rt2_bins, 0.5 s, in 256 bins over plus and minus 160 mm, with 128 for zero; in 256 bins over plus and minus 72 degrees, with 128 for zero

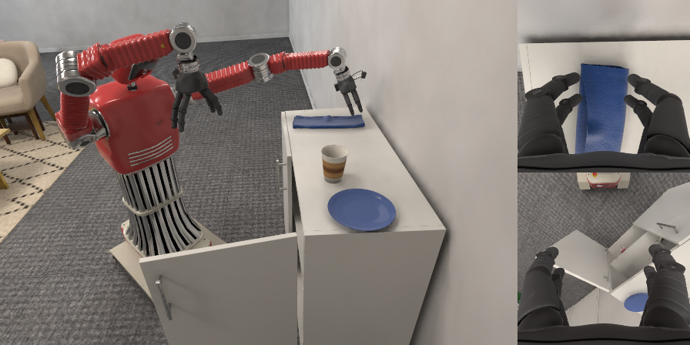R 545 -7 1068, 0 0 -100, 0 100 0, 126, tips 18 -74 147, 18 74 147, -18 74 147, -18 -74 147. L 655 737 882, 28 26 -92, 67 -74 0, 69, tips 18 42 147, 18 -42 146, -18 -42 146, -18 42 146. Camera 1391 -543 1494, -62 57 -55, 70 71 -6

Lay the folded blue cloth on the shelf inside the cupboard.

0 128 128 128 128 128 128 0 128 128 128 128 128 128 128 128 128 128 128 128 129 130 111 129 128 125 129 128 124 128 128 132 128 128 132 128 128 124 128
